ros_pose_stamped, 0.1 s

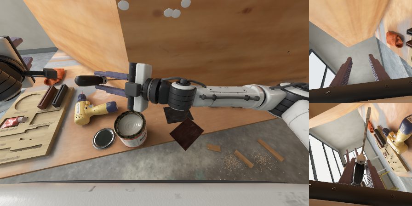R 411 175 1149, 34 94 -9, -55 12 -83, 32. L 522 473 1195, 84 54 -11, -23 16 -96, 52. Base. Head 0 51. Camera 146 0 1365, 62 0 -78, 0 -100 0
right_pose: {position: {x: 0.4106, y: 0.1749, z: 1.1494}, orientation: {x: -0.658, y: 0.333, z: 0.080, w: 0.671}}
right_gripper: {position: 0.0318}
left_pose: {position: {x: 0.5225, y: 0.4726, z: 1.1945}, orientation: {x: -0.603, y: 0.438, z: -0.242, w: 0.622}}
left_gripper: {position: 0.0516}
base: {forward: 0.0000, left: 0.0000, turn_left: 0.000}
head: {pan: 0.000, tilt: 0.898}

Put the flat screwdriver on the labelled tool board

right_pose: {position: {x: 0.4405, y: 0.2127, z: 1.1282}, orientation: {x: -0.651, y: 0.444, z: 0.081, w: 0.610}}
right_gripper: {position: 0.0004}
left_pose: {position: {x: 0.5165, y: 0.4186, z: 1.1921}, orientation: {x: -0.644, y: 0.498, z: -0.233, w: 0.532}}
base: {forward: -0.0001, left: 0.0000, turn_left: 0.000}
